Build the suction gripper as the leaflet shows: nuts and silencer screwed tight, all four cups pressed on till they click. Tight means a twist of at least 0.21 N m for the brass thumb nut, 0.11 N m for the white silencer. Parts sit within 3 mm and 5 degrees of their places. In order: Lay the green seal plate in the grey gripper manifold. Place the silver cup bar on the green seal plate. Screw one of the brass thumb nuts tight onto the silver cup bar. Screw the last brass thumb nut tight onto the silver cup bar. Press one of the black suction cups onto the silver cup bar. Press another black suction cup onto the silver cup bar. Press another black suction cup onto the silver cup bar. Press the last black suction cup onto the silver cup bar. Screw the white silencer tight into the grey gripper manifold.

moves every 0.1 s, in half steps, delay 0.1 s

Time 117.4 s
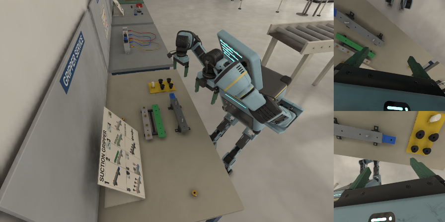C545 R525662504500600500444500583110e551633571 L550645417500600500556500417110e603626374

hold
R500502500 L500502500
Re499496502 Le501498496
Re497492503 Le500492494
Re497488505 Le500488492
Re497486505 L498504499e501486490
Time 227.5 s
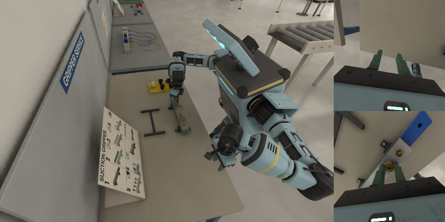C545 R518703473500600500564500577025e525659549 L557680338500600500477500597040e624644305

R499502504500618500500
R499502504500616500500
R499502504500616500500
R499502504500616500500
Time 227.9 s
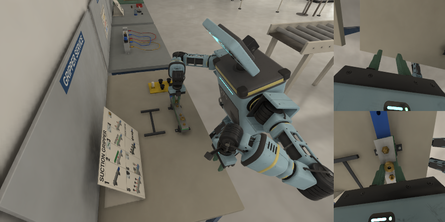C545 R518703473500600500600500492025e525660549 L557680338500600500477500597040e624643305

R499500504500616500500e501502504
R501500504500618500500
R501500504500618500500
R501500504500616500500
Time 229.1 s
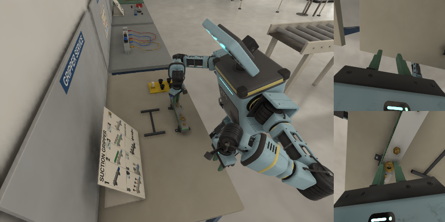C545 R518704473500600500419500441025e526663549 L557680339500600500477500597040e624644305

R502502502500570500500
R500500502500528500515
R500500502500506500510
hold
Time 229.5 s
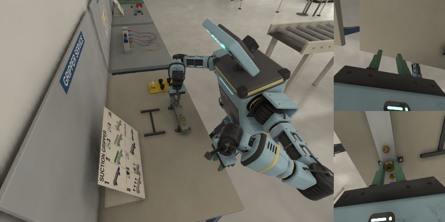C545 R518704473500600500402500479040e526663549 L557680339500600500477500597040e624644305

hold
R500502500500492500500
R500502500500454500500
R500500500500410500500
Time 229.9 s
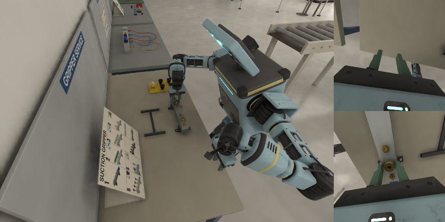C545 R518704473500600500406500466035e526663549 L557680339500600500477500597040e624644305

R500498500500388500500
R500500500500386500500
R500500500500384500500e500490502
R500500500500384500500
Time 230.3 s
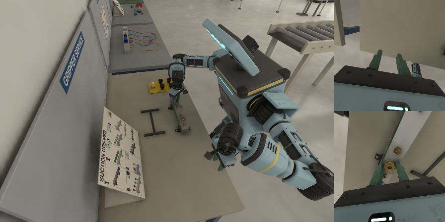C545 R518704473500600500453500412035e526662549 L557680339500600500477500597040e624643305

R500500500500384500500
R500500500500384500500
R500498500500384500500
R502500500500386500500e499490504
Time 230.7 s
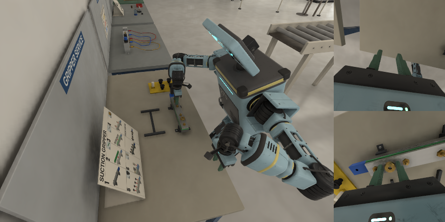C545 R518704473500600500537500407035e526661549 L557680339500600500477500597040e624643305

R500500500500386500500
R500500500500384500500
R500500500500384500500
R500500500500382500500
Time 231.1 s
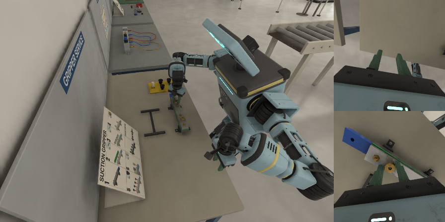C545 R518704473500600500594500466035e526660549 L557680339500600500477500597040e624643305

R500500500500384500500
R500500500500384500500e500490502
R500500500500384500500
R500500500500384500500
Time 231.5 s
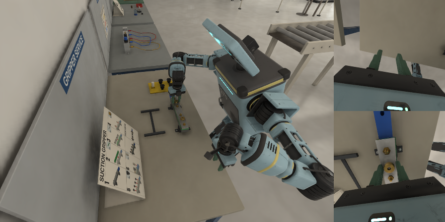C545 R518704473499600500581500558035e526658550 L557680339500600500477500597040e624643305

R500500500500384498500
R500500500500386500500
R500500500500386500500
R500500500500392500465e498490500
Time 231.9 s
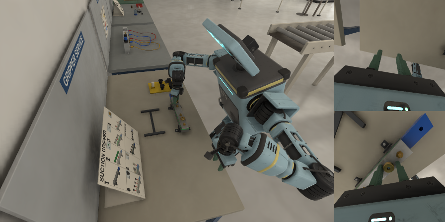C545 R518704473500600500520500598035e526658550 L557680339500600500477500597040e624643305

R498500500500432500500
R500500500500474500500
hold
hold
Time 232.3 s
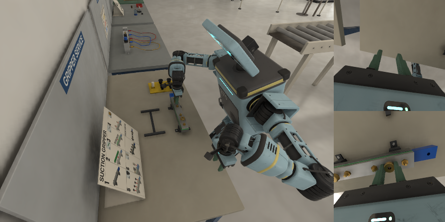C545 R518704473500600499479500598025e525657550 L557680338500600500477500597040e624644305

hold
R501500504500544500500
R501500504500588500500
R501500504500606498500
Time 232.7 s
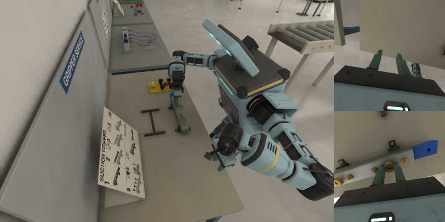C545 R518704473500600500509500600025e525658550 L557680338500600500477500597040e624644305

R502500502500608498500
R502500502500610500500
R502500502500608500500e502500500
R502500502500608500500
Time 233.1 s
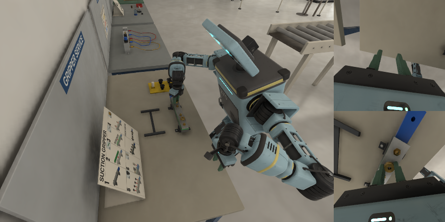C545 R518704473500600500582500557025e525659549 L557679338500600500477500597040e624644305

R502500502500608500500
R502500502500608500500
R502500502500608500500
R500500502500610500500e500500502
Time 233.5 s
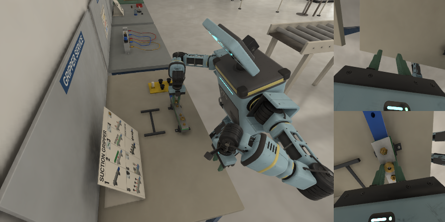C545 R518704473500600500598500482025e526660549 L557680338500600500477500597040e624643305

R500500502500608500500
R500500502500608500500
R500500502500608500500
R500500502500608500500
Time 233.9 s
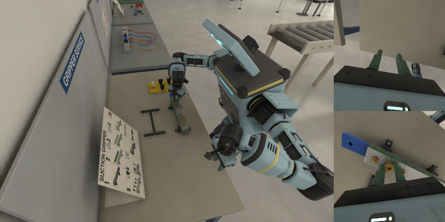C545 R518704473500600500565500424025e526661549 L557680338500600500477500597040e624644305

R500500502498604500500
R500500502498580500500e501500504
R500500502500558500500
R500500502500548500500
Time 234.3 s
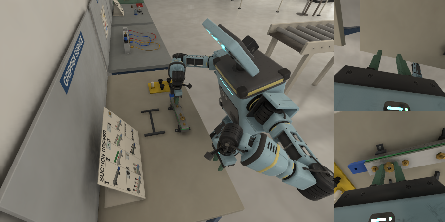C545 R518704473500600500511500401025e525661549 L557680338500600500477500597040e624644305

R499500504500544500500
R500500500500498500500
hold
hold
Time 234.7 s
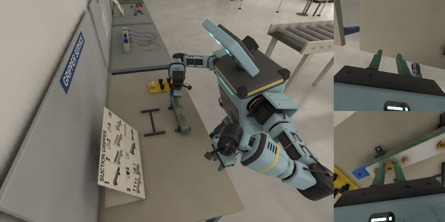C545 R518704473500600500503500400025e526662549 L557680339500600500477500597040e624644305

hold
hold
R500500500500498500515
hold
hold
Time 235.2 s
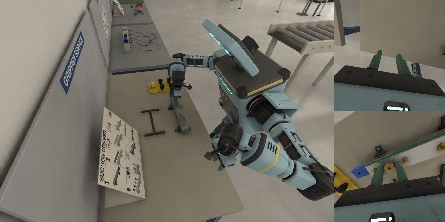C545 R518704473500600500504500400040e525662549 L557680339500600500477500597040e624644305

hold
hold
R500484502500494500500
R501462504500486500500
R497456524500458500500
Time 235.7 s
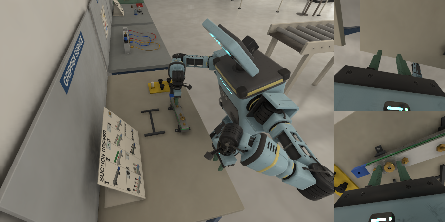C545 R518702473500600500507500400040e525660549 L557680339500600500477500597040e624644305

R494470548500426500518
R490484565500408500500
R491494572500402500500
R491500572500402500500
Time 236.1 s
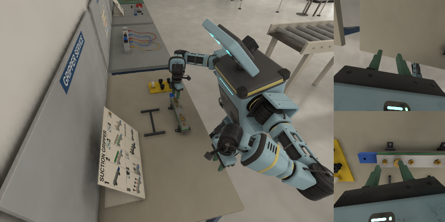C545 R517696486500600499565500424058e532657560 L557680339500600500477500597040e624644305

R491504570500404500500e546488561
R491506570500406500500
R491504570500406500500
R491506570500406500500
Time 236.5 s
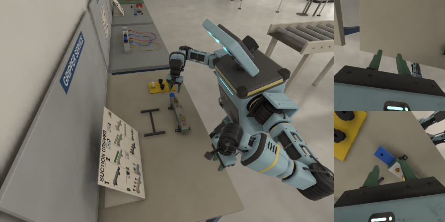C545 R515697499500600499597500475058e542655572 L557680339500600500477500597040e624644305

R490506567500406500500
R490506567502406500500
R492506568502408500500
R492504568500410500500
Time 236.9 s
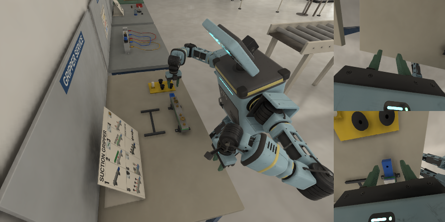C545 R514698514500600500590500543058e553654581 L557680339500600500477500597040e624644305

R492506568500410500500
R492508568500408502500
R492512566500408500500
R493518562500408500500
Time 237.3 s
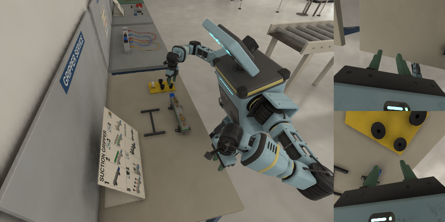C545 R512700530500600499537500593058e563652587 L557680339500600500477500597040e624644305

R493532554500408500500
R493540542502414500500
R497530524502444500500
hold
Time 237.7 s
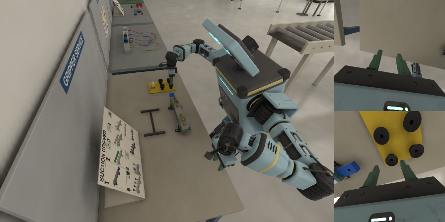C545 R511706539501600500480500598058e569651589 L557680339500600500477500597040e624644305

R500502500500496502500
hold
R500500500
R500500500
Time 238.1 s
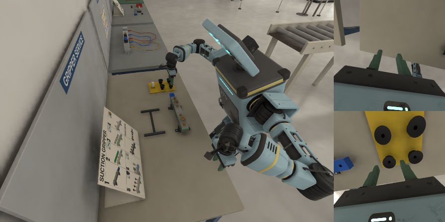C545 R511707539500600500479500598058e569651590 L557680339500600500477500597040e624644305

R500512498
R502524498
R502532500
R502534500
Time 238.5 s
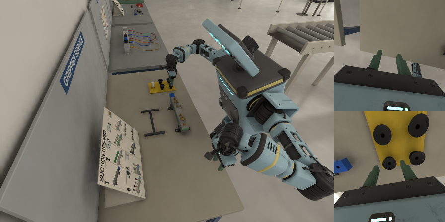C545 R511711539500600500479500598058e569652590 L557680339500600500477500597040e624644305

R500532500
R500526500
R500514498
hold
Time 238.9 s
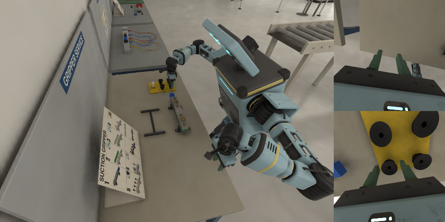C545 R511716539500600500479500598058e569653589 L557680339500600500477500597040e624644305

R500502500
R500500500500500500460
R500500500500500500460
R500500500500500500460
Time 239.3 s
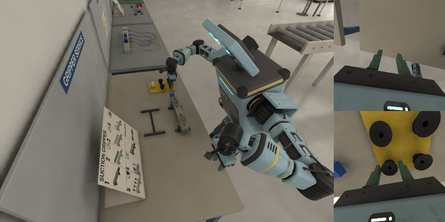C545 R511716539500600500479500598040e569653589 L557680339500600500477500597040e624644305

R500500500500500500490
R500500500500500500490
R500500500500500500490
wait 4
R500478500
R500452498
R501426486
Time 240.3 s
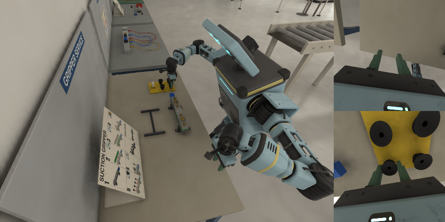C545 R511713539500600500479500598039e569652590 L557680339500600500477500597040e624644305

R505412466e477488491
R510418435
R514434405
R518456385500500498500
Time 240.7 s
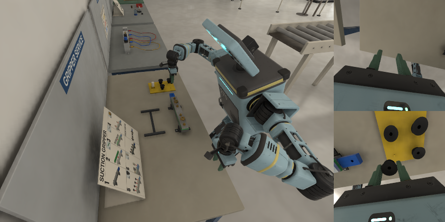C545 R513696528499600500479500598039e560651586 L558680339500600500477500597040e624644305

R519472379
R520482375e405508427
R519484373e406502415
R519484373e411494408
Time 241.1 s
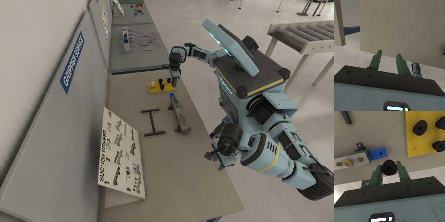C545 R517690499500600500479500598039e540653570 L557680339500600500477500597040e624644305

R520484375e421480401
R520486377e430468397
R522488378e439462391
R522488378e449468385
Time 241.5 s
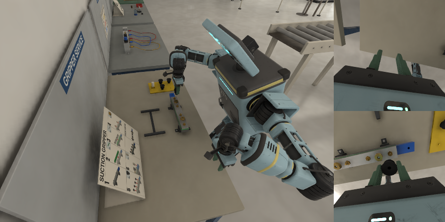C545 R520687476500600501479499598039e524647548 L557680339500600500477500597040e624644305

R520484375e458478379
R520484375e469482377
R518484377
R518488377
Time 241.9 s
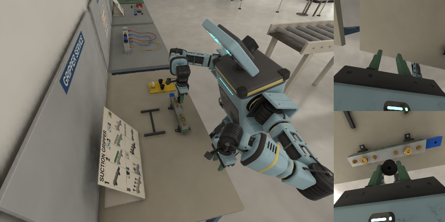C545 R524684449500600501479499598039e516642521 L557679339500600500477500597040e624644305

R519494381
R518514394
R515536411
R507550446
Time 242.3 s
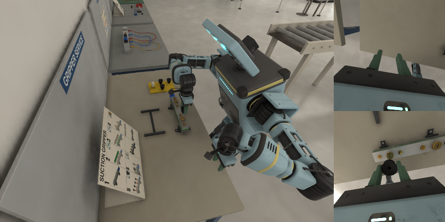C545 R528685425500600501479499598039e517643498 L557680338500600500477500597040e624644305

R500550480
R498532498
hold
hold
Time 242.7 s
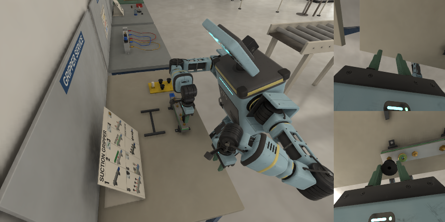C545 R529693420500600500479500598039e517646496 L557680339500600500477500597040e624644305

hold
R500502500
R498504500
R498506500
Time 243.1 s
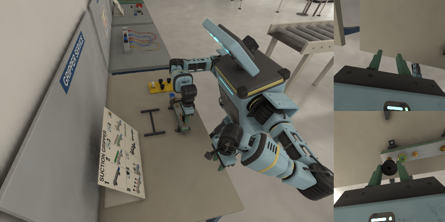C545 R529693420500600500479500598039e517647496 L557680339500600500477500597040e624644305

R500510500
R500512500
R498512500
R498510500
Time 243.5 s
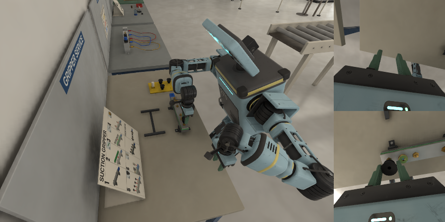C545 R529695420500600500479500598039e517648496 L557680339500600500477500597040e624644305

R500512500
R500512500
R500514500
R498512500
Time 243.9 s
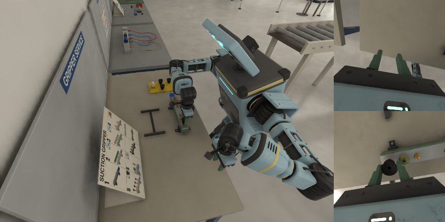C545 R529698420500600500479500598039e517649496 L558680339500600500477500597040e624644305

R498512500
R498512502
R498500500
hold
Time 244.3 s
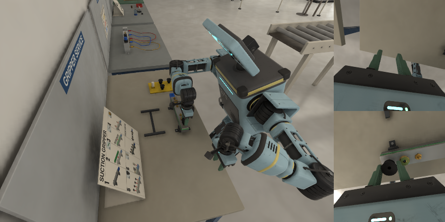C545 R529698420500600499479501598039e517650496 L558680339500600500477500597040e624644305

hold
hold
hold
hold
R498500500502500500516
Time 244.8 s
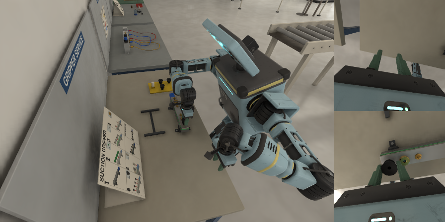C545 R529698420500600499479501598039e517650496 L558680339500600500477500597040e624644305

hold
hold
hold
R500494500
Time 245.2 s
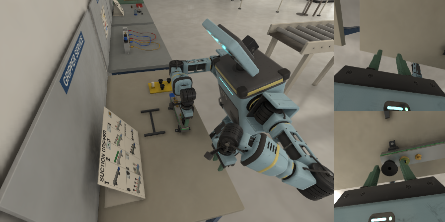C545 R528698420500600500479500598055e517649496 L557680339500600500477500597040e624644305

R500468500
R498444510
R486446546
R472468584500500500505
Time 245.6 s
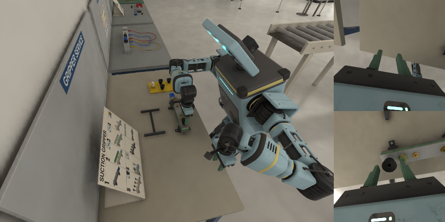C545 R528690421500600500479500598055e517645500 L557680338500600500477500597040e624644305

R463490607
R463504615
R463512619500502498497
R463514619
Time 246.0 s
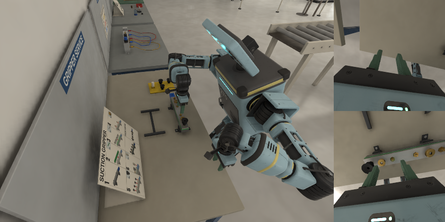C545 R520689448500600499479501598057e517646524 L557680339500600500477500597040e624644305

R463516619
R463514619502500500500
R461514618e544502610
R460514620
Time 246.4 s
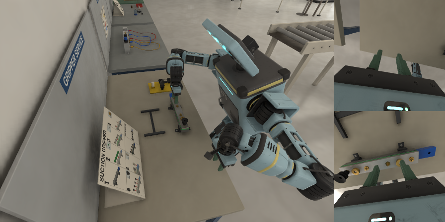C545 R512692473500600500479500598057e524649549 L557680339500600500477500597040e624644305

R461512618
R463514619
R463512619
R461512618
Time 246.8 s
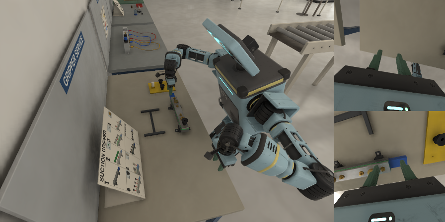C545 R505695496500600500479500598057e537650568 L557680339500600500477500597040e624643305

R460512620
R463516617
R464522611
R469532598e540498531
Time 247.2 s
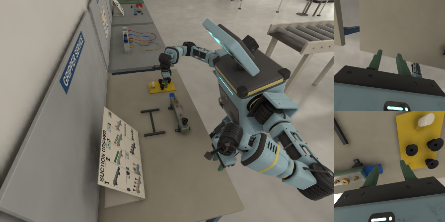C545 R496699524501600500479500598057e550651579 L557680339500600500477500597040e624643305

R479540569
R487542540
R494528517
hold
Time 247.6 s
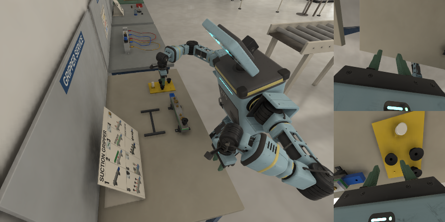C545 R493706535501600500479500598057e554652582 L557680339500600500477500597040e624644305

hold
R500500498500502500500
hold
R500502500
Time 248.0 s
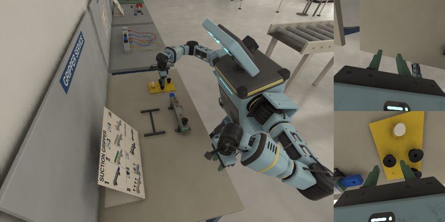C545 R493706535500600500480500598057e554652582 L557680339500600500477500597040e624644305

R500514500
R498528502
R498536502
R500534502
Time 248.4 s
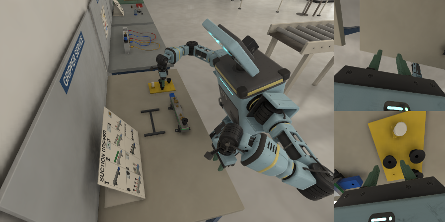C545 R493710535500600500480500598057e554653582 L557680339500600500477500597040e624644305

R500530500
R500524500
hold
hold
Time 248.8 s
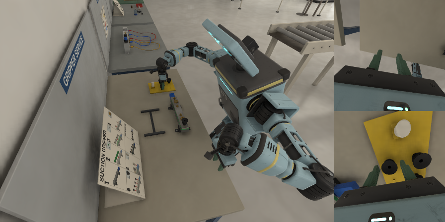C545 R493716535501600500480500598057e554654582 L557680339500600500477500597040e624644305

R500500500500500500460
R500500500500500500460
R500500500500500500460
R500500500500500500460
